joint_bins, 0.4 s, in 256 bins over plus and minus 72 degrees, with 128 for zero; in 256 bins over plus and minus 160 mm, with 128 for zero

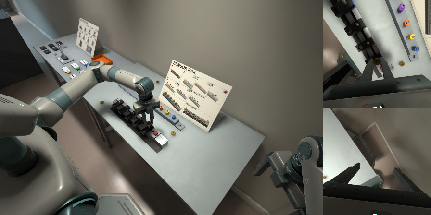R joints 105 70 -82 100 -81 111 -108, 525 -499 244, 0 0 -100, -65 -76 0, 128. L joints 87 29 -81 114 90 -98 155, 526 88 96, 0 0 -100, 94 -34 0, 27. Torso joints 653. Base. Camera 174 -387 814, 48 51 -71, 71 -70 -1

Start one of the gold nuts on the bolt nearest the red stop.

128 128 128 128 128 128 128 255 128 128 128 128 127 128 128 0 128 128 128 128
